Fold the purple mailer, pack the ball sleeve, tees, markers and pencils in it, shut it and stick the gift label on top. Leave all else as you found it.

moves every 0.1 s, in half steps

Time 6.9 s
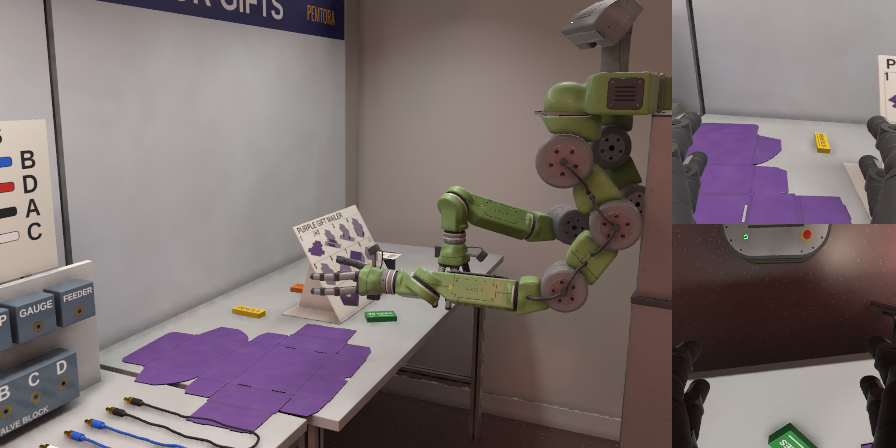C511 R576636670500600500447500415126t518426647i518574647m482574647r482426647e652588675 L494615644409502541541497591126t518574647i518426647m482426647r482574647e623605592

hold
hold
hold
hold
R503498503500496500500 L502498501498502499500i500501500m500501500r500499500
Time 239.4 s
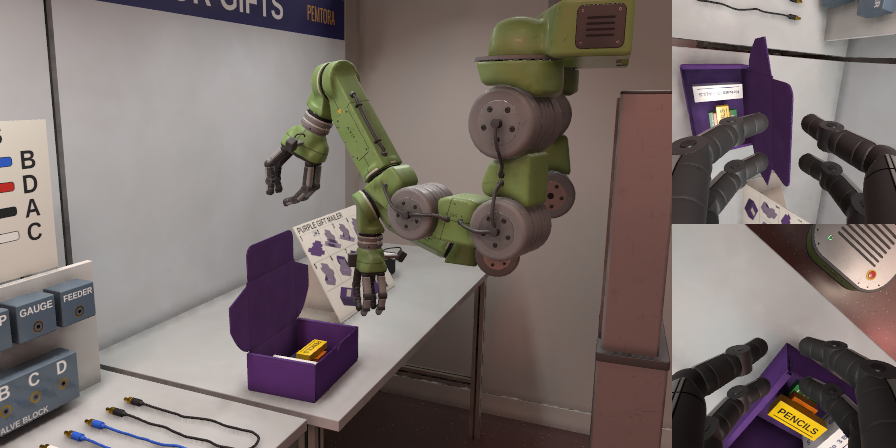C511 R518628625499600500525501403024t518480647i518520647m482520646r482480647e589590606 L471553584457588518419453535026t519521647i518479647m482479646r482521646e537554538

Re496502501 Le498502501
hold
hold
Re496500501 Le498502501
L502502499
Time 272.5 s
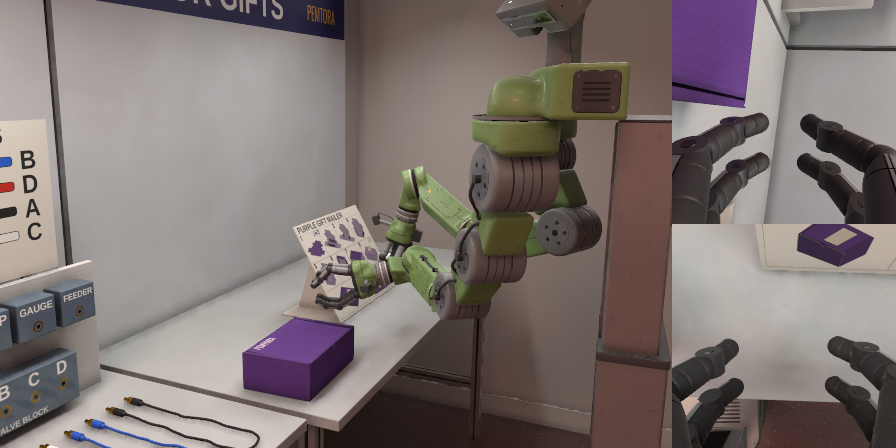C511 R535621679476597510539500592070t519457646i518543646m482543646r482457647e595588617 L487623641404527505473404502024t518520647i518480647m482480646r482519647e561601561

hold
hold
hold
R501498498
R499498498
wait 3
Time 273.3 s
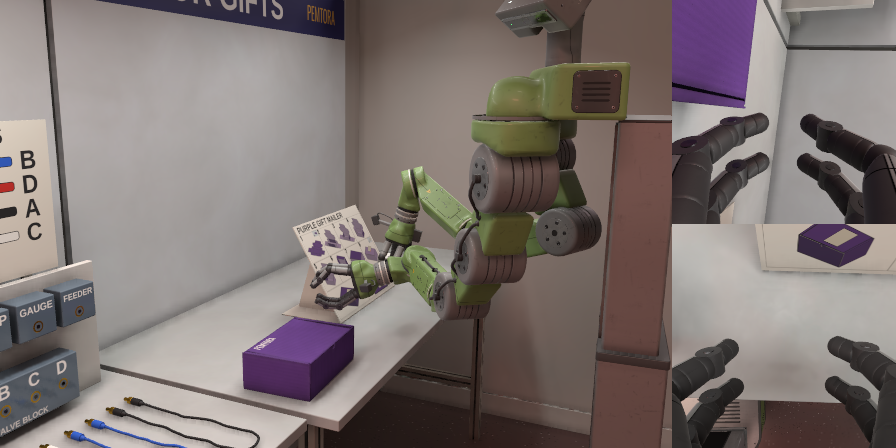C511 R535621679476597510539500592070t519457646i518543646m482543646r482457647e595588617 L487623641404528505472404502024t518520647i518480647m482480646r482519647e560601561

B501497499
B503492496
B506485492
B509477488
B512470485
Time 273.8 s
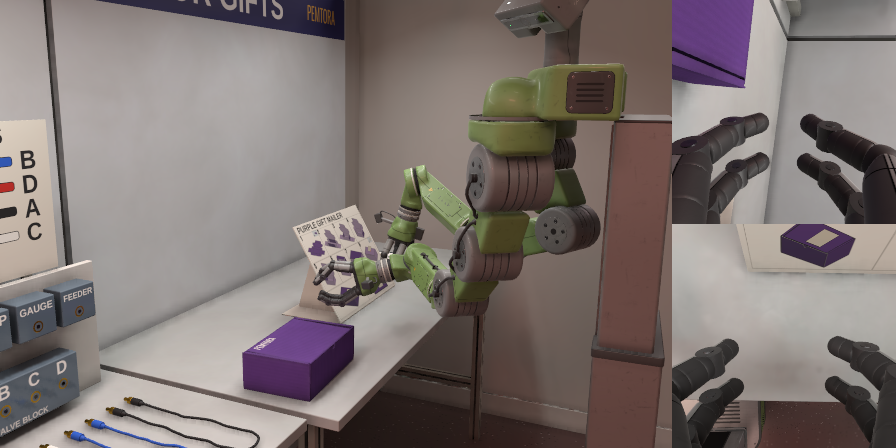C511 R538620686476597511541499591070t519457646i518543646m482543646r482457647e597588623 L489622649404528507472404502024t518520647i518480647m482480646r482519647e561601569

B515464482
B517459479
R502498499 B518453476
B519448474
B521444472
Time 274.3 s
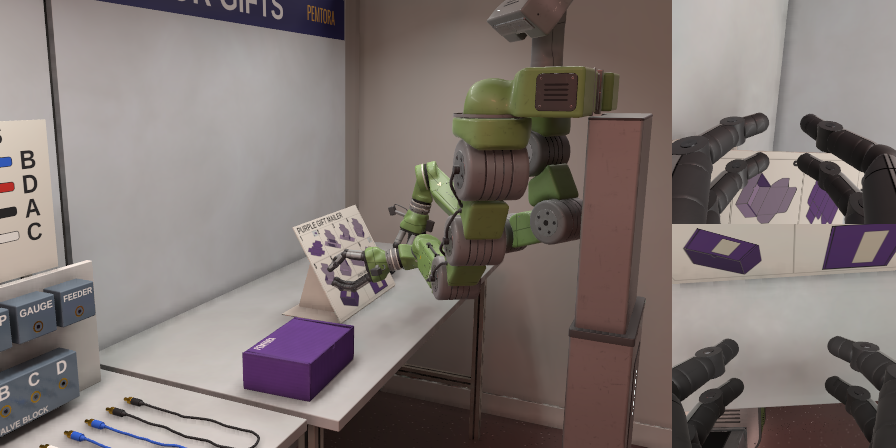C511 R550621716477597513548500588070t519457646i518543646m482543646r482457647e604588648 L499623683405528515473404504024t518520647i518480647m482480646r482519647e564601597

B522442471
B523440469
B523438469
B524437468
B524438468
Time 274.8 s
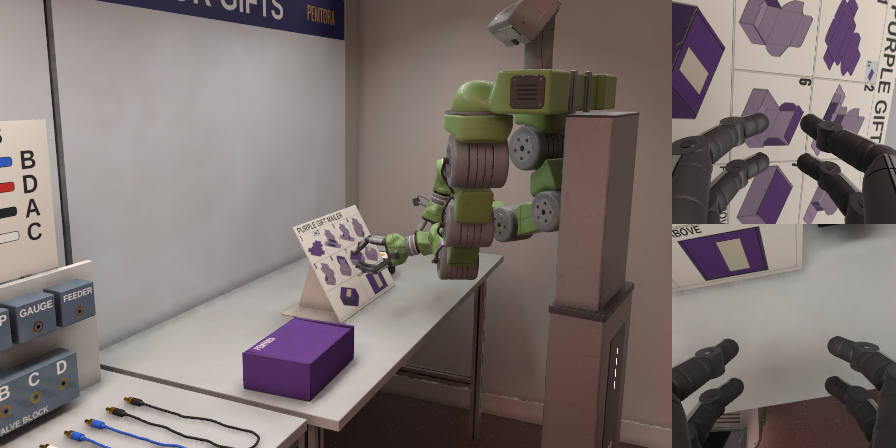C511 R573621757479597515558500582070t519457646i518543646m482543646r482457647e618588683 L518623729407528526473404508024t518520647i518480647m482480646r482519647e573601636

B523440469
R499496496500500500500 B522441470
B521444472
B521447474
B519452476
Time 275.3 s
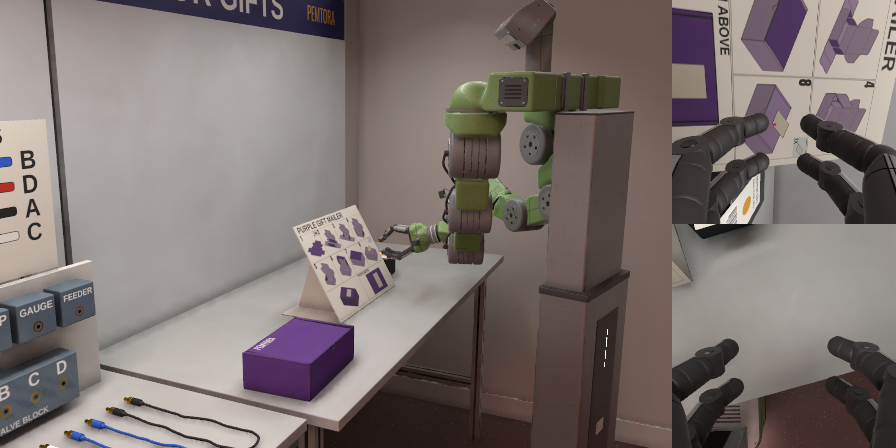C511 R598621792480597517566500575070t519457646i518543646m482543646r482457647e635588713 L540623771411528535474404511024t518520647i518480647m482480646r482519647e584601672

R499498496 B517457478
B514463481
B512469484
B510476487
B507482491
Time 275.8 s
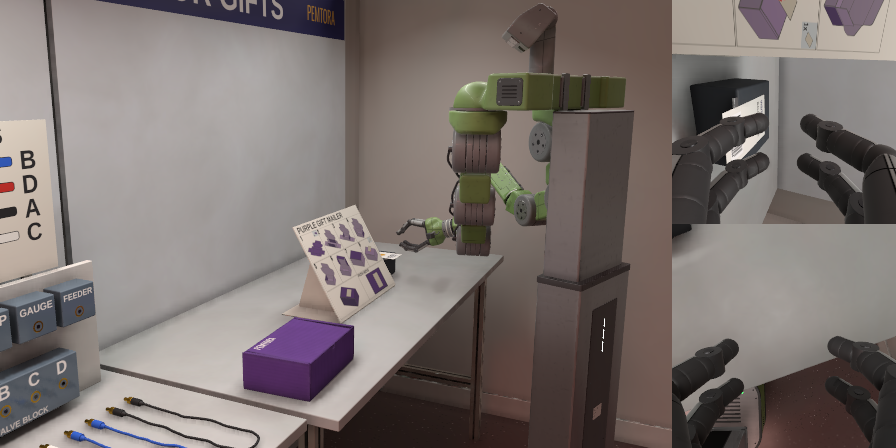C511 R615621812482597518571500570070t519457646i518543646m482543646r482457647e647588731 L556623795413528541475404512024t518520647i518480647m482480646r482519647e594601693

B504490495
hold
hold
hold
hold
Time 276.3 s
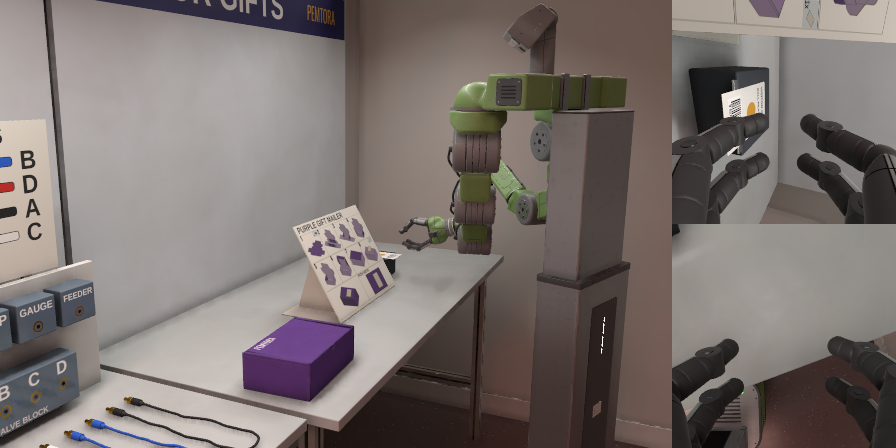C511 R617620814482597519572500570070t519457646i518543646m482543646r482457647e649588734 L558623797414528542475404512024t518520647i518480647m482480646r482519647e595601696

hold
R502500501 L502500501
hold
hold
hold
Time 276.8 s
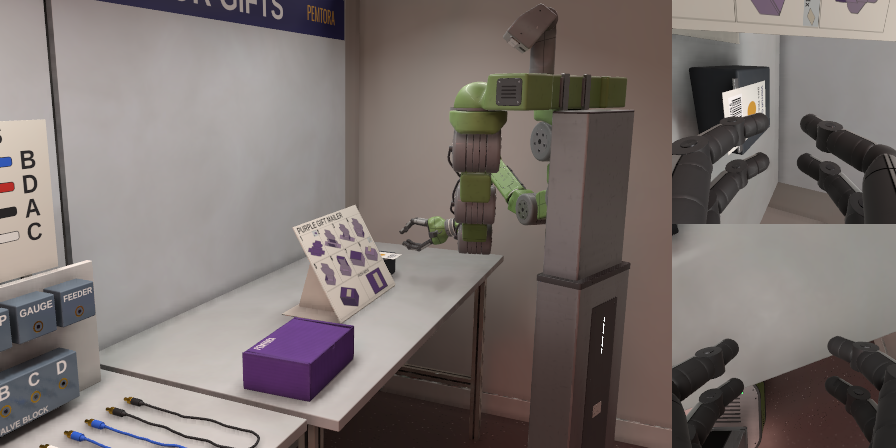C511 R618621815482597518572500569070t519457646i518543646m482543646r482457647e649588734 L559623798414528542475404512024t518520647i518480647m482480646r482519647e595601696

hold
L501502498
L499530502
L496558507500502500500
L491574508
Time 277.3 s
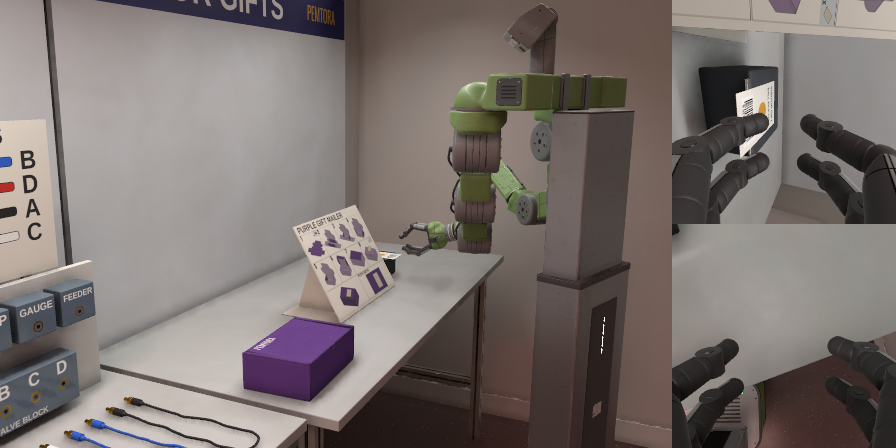C511 R618621815482597518572500570070t519457646i518543646m482543646r482457647e649588734 L558629799414528542476404513024t518520647i518480647m482480646r482519647e595600698

L488572511
L480554513501502498500
L471532514
L467514513501502498500
L471502512
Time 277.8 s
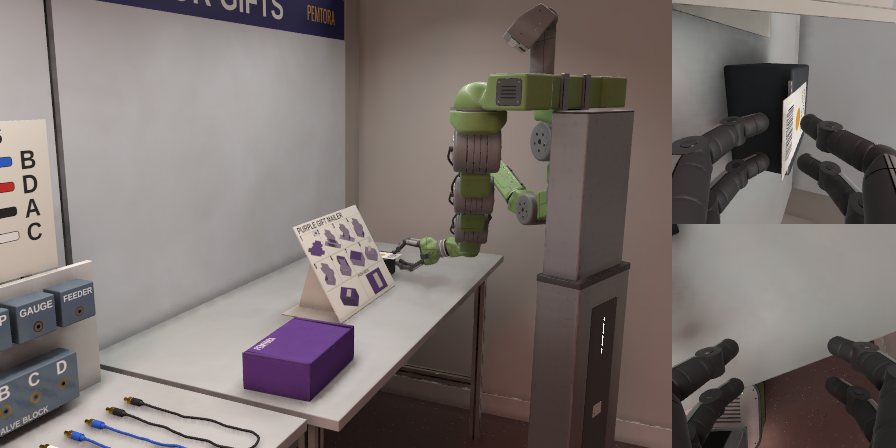C511 R617621815482597518572500569070t519457646i518543646m482543646r482457647e649588734 L553642802414527543476404512024t518520647i518480647m482480646r482519647e594595705

L483498508
hold
L499498498
Lt500497500i500503500m500503500r500497500
Lt500495500i500505500m500505500r500495500
Lt500495500i500505500r500495500
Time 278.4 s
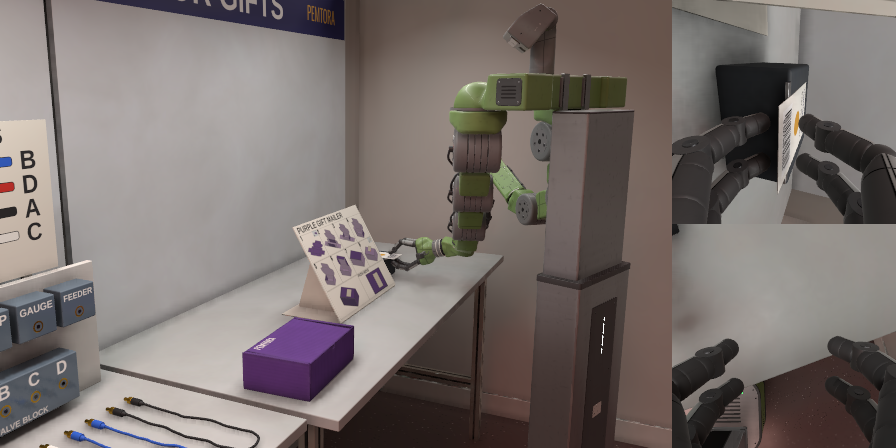C511 R618621815482597518572500570070t519457646i518543646m482543646r482457647e649588734 L550642804414528544475404513020t518518647i518482647m482482647r482517647e593594706

Lt500495500i500505500m500505500r500495500
Lt500495500i500505500m500505500r500495500
Lt500495500i500505500m500505500r500495500
Lt500495500i500505500m500505500r500495500
Lt500495500i500505500m500505500r500495500
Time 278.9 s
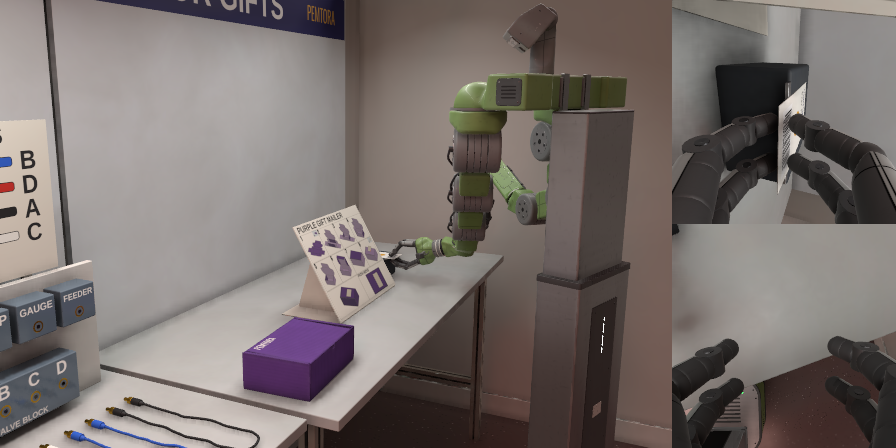C511 R617621815482597518572500570070t519457646i518543646m482543646r482457647e649588734 L550642804414528544475404513006t518511647i518488647m482488647r482511647e593594706

Lt500495500i500505500m500505500r500495500
Lt500496500i500505500m500505500r500495500
Lt500498498i500504498m500504498r500496498
Lt500494496i500510495m500509495r500490495
Lt500489494i500515491m500515492r500485491
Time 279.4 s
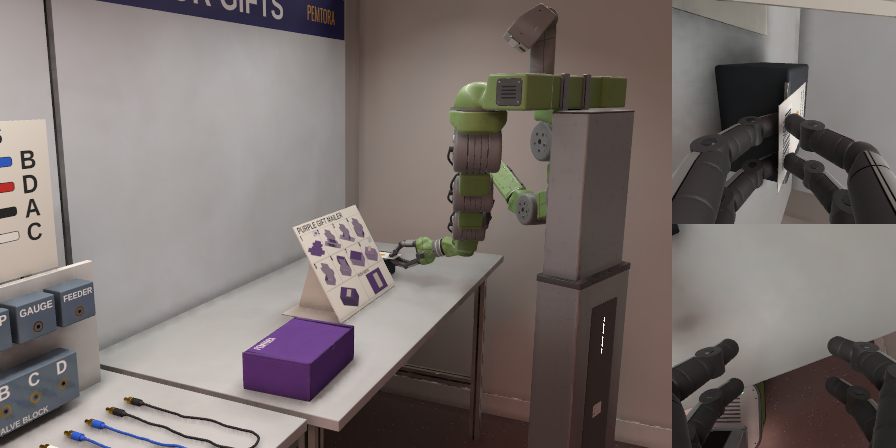C511 R617621815482597518572500570070t519457646i518543646m482543646r482457647e649588734 L550642804414528544475404512000t518507646i518493646m482493646r482507647e593594706

Lr500484492
Li500514493
hold
L501496496
L501490496
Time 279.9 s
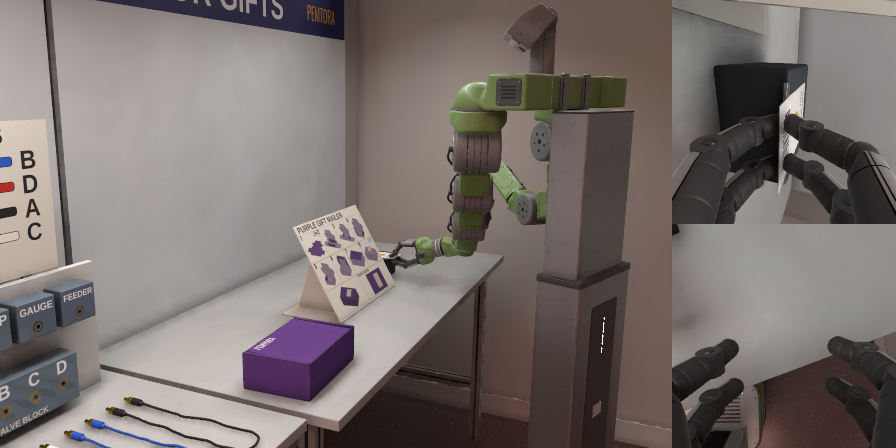C511 R617621815482597518572500570070t519457646i518543646m482543646r482457647e649588734 L549641804414528544475404512000t518506646i518494646m482494646r482506646e593594706

L502482494
L504470495
L506458493
L509448492
L514442489
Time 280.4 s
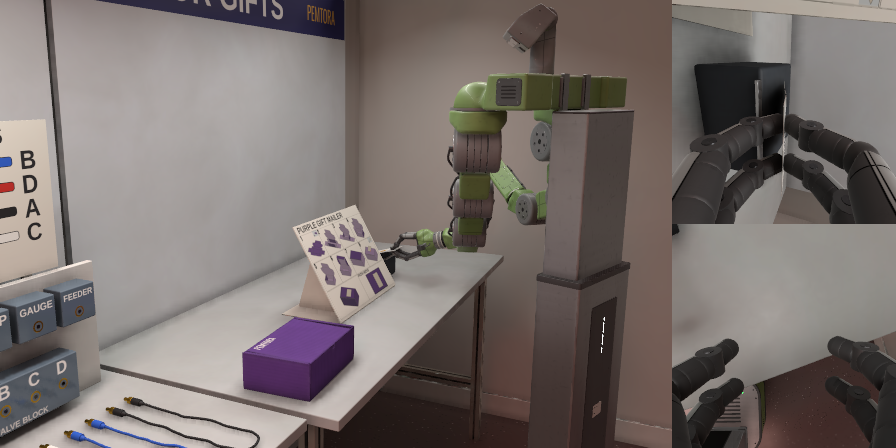C511 R618621815482597518572500570070t519457646i518543646m482543646r482457647e649588734 L551633804415528544475404513000t518506646i518494646m482494646r482506646e592598702

L521434485
L526430483
L526434483
L523444486
L513466491
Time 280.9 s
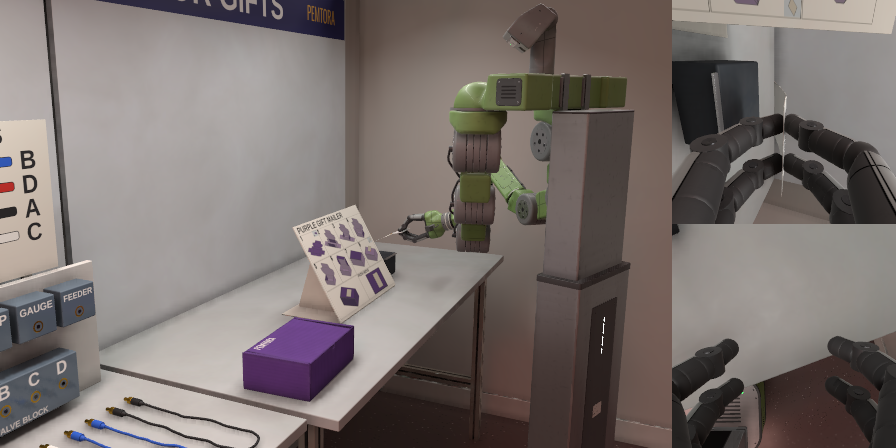C511 R617621815482597518572500570070t519457646i518543646m482543646r482457647e649588734 L557617800415528544475404513000t518506646i518494646m482494646r482506646e594600697

hold
L499498498
hold
hold
hold
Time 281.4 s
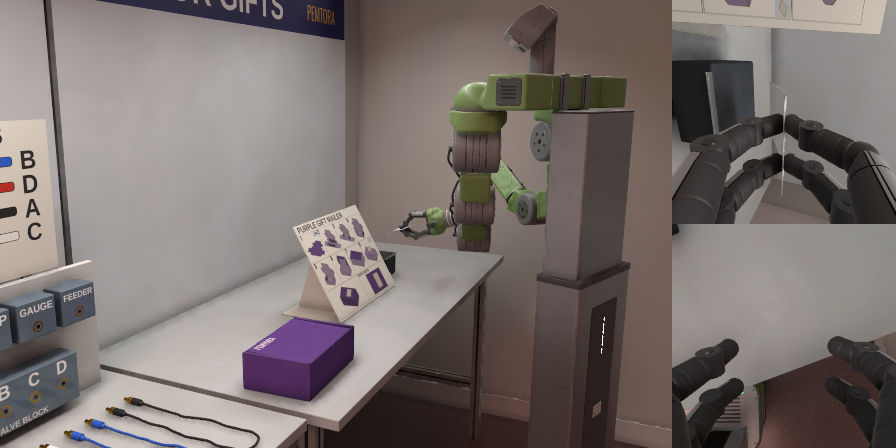C511 R617621815482597518572500570070t519457646i518543646m482543646r482457647e649588734 L557615800414528544475404513000t518506646i518494646m482494646r482506646e595600697

L499496496
L500496494
hold
hold
hold
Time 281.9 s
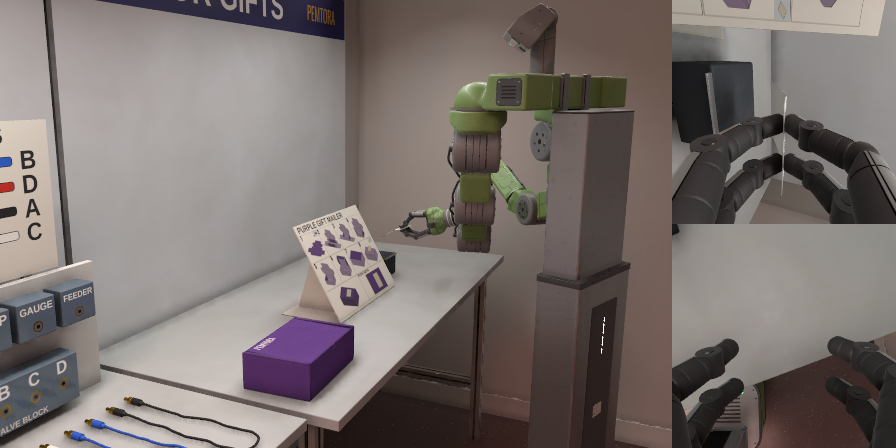C511 R617621815482597518572500570070t519457646i518543646m482543646r482457647e649588734 L557615800414528544475404513000t518506646i518494646m482494646r482506646e595600697

R469490499500504500500t500506500i500494500m500494500r500506500 L505494468499512498500
R435480500498508499500t500511500i500489500m500489500r500511500 L513486435495526494500
R411472499499510498500t500512500i500488500m500488500r500512500 L517480409495536494500
R402468498499512498500t500512500i500488500m500488500r500512500 L517476401495540494500
R398468499498512499500t500511500i500488500m500488500r500512500 L518478397495540494500
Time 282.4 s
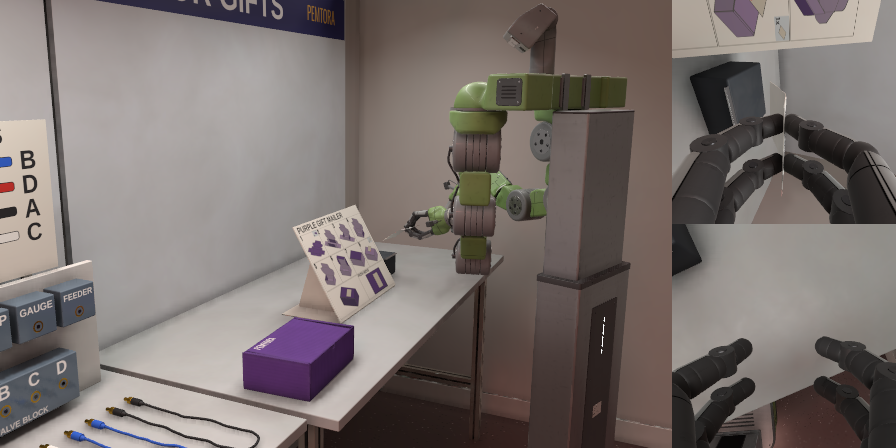C511 R601616815485597518577500564046t519469646i518531647m482531646r482468647e642585740 L561612784428533561475406522000t518506646i518494646m482494646r482506646e590612673

R399470502498512499500t500511500i500489500m500489500r500512500 L519476401495540496500
R401470504498512499500t500503500i500495499m500495499r500506499 L520478412497538497500
R403470503498512499500t500501500i500499500m500499500r500502500 L516482425499532498500
R412472503500512500500t499500500i500499500m500499500r500501500 L509490455501518498500
R425476501500510500500t500505499i500493499m500494499r500507498 L503494482500506500500
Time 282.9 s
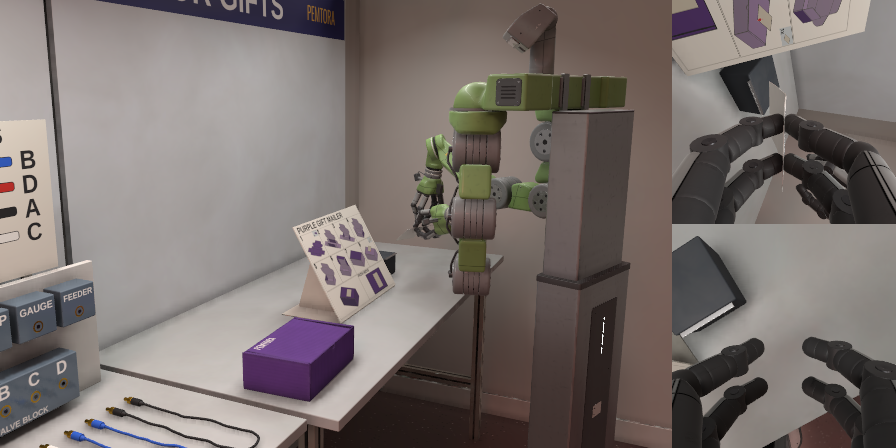C511 R575608816489598517584500555029t518477646i518523646m482523646r482478647e626577749 L567608764450537578480407531000t518506646i518494646m482494646r482506646e583615646

R456484500t500501500i500499500m500499500r500502500
Rt500501500i500498500m500498500r500503500
Rt500505499i500493498m500493498r500507498
Rt500501500i500498500m500499500r500501500
Rt500504499i500493498m500494498r500506498
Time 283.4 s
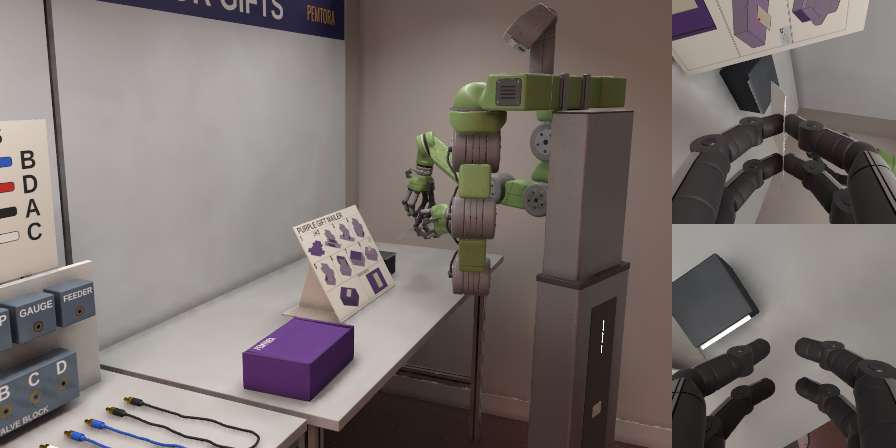C511 R569607816489598518585500553017t518483646i518516645m482516645r482485645e622575751 L567607764450537578480407532000t518506646i518494646m482494646r482506646e583615646

Rt500497501i500504502m500504502r500495502
Rt500498501
L500500500
hold
Ri500501500r500499500
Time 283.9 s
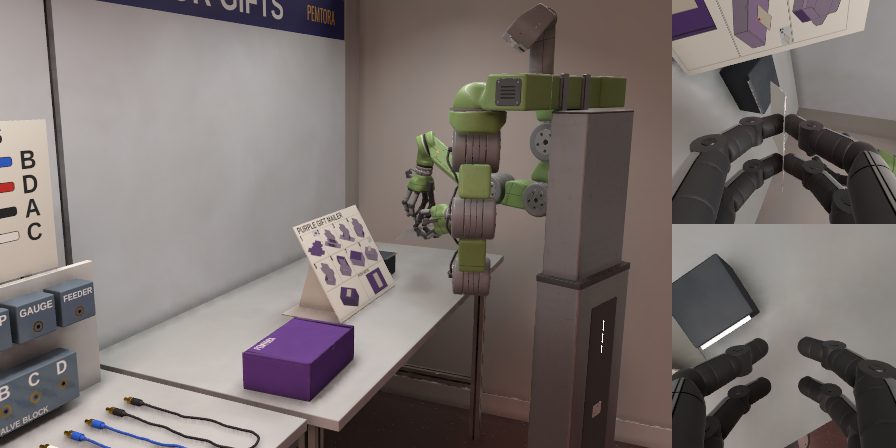C511 R569607816489598518585500553023t518480647i518519647m482520647r482481647e623575751 L567608764450537578480407532000t518506646i518494646m482494646r482506646e583615646

hold
hold
B499502501
L501500498 B496507506
B491514512
Li500513494r500485492 B486522519
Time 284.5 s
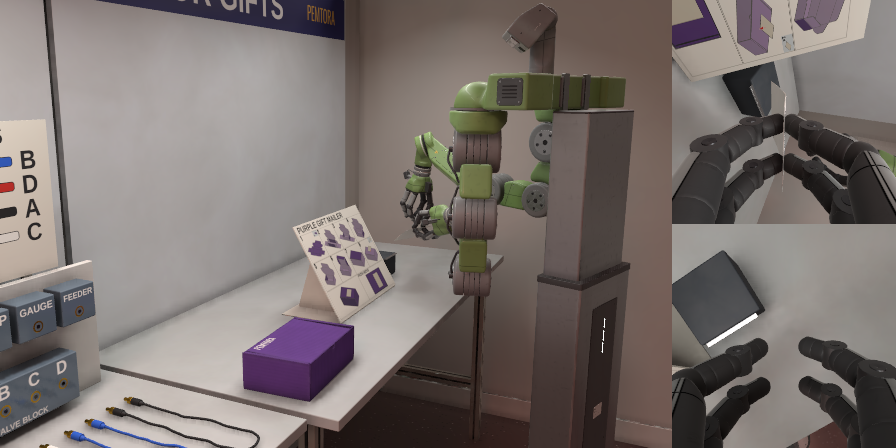C511 R566607812488598517584500555023t518480647i518520647m482520647r482480647e620575747 L564608761449538577480407532000t518506646i518494646m482494646r482506646e583615642

B481529525
B477536530
B473541535
B470546540
B467550544
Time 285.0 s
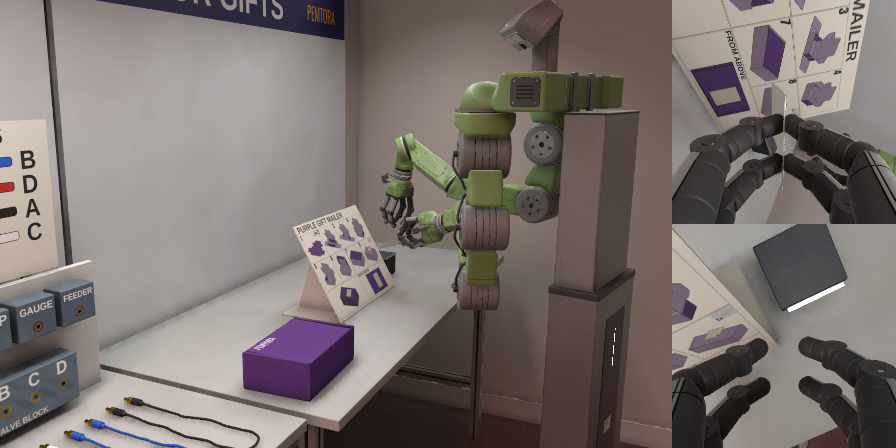C511 R544607780487598516577500564023t518480647i518520647m482520647r482480647e606575722 L549608728440537571476407529000t518506646i518494646m482494646r482506646e581615613

B464554547
R501498496 B461557550
B460559551
B460560552
B460559551
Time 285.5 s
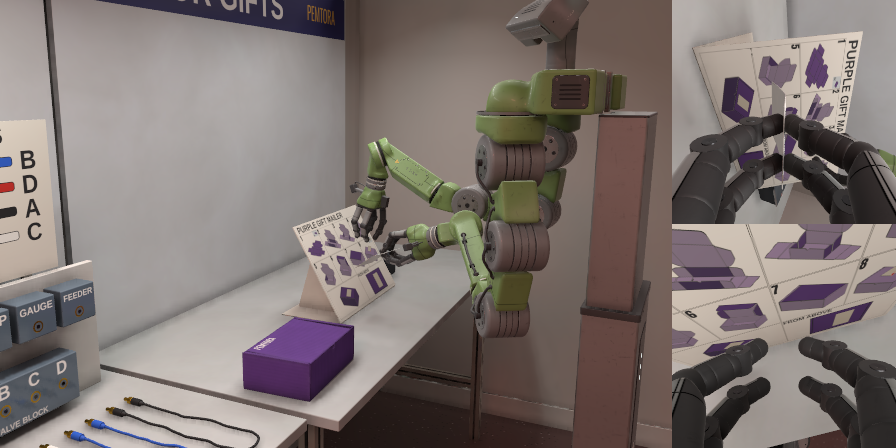C511 R521607732484598514565500576023t518480647i518520647m482520647r482480647e590575680 L534608682430537560472407524000t518506646i518494646m482494646r482506646e585615569

B461558551
B462556549
B465553546
B467549543
B471544538
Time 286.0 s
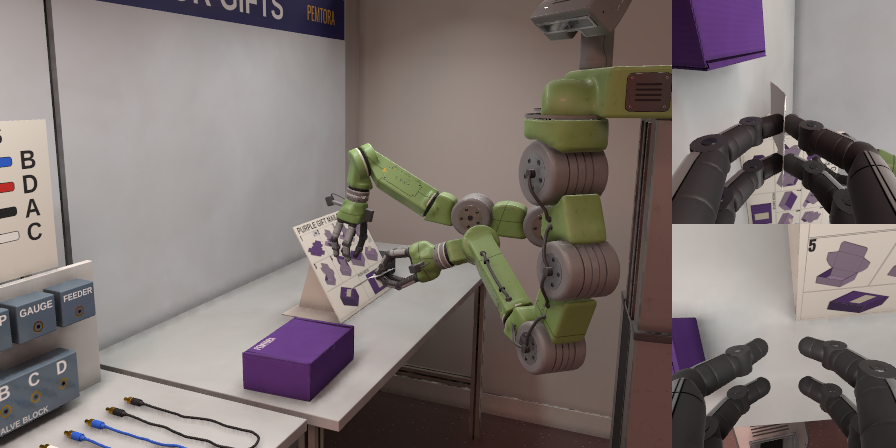C511 R504607670482598511549500587023t518480647i518520647m482520647r482480647e582575638 L526608623419537546468407518000t518506646i518494646m482494646r482506646e597615527

B474539534
B479533529
B483527523
B488520516
B492512510
